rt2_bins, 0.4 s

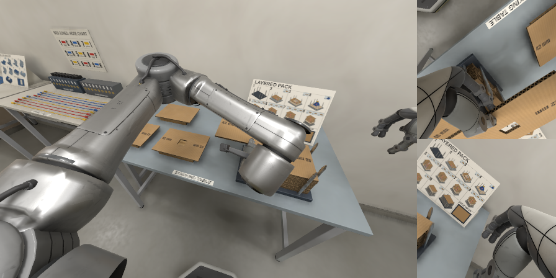R 581 -435 263, 8 1 -100, 99 -8 8, 56, tips 13 15 134, 26 87 135, 7 87 135, -11 43 71. L 517 -38 212, 100 -5 -6, 5 -2 100, 2, tips 16 -38 134, 26 -55 134, 7 -56 134, -12 -46 60. Base. Head 14 41. Camera 136 18 554, 73 19 -66, 25 -97 0

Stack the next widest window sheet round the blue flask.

0 128 128 128 128 128 128 117 128 128 128 128 128 128 128 128 128 128 128 128 120 54 125 128 126 127 255 128 128 128 128 128 128 128 128 128 128 128 128 128 128 128 128 128
